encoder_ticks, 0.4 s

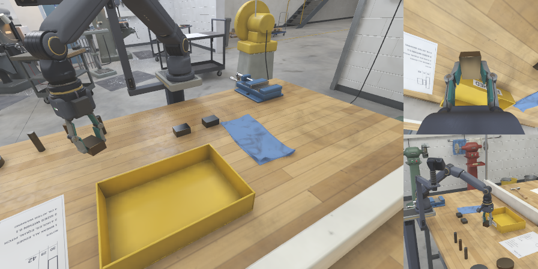R joints 50 46 5 72 -4 62 -76, 467 -391 109, 0 0 -100, -51 86 -1, 40. Camera 959 -302 386, -75 35 -56, 45 89 -5
2619,2577,2102,2863,2003,2751,1185,40

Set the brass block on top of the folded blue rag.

2508,2465,2091,3065,2013,2661,1359,30
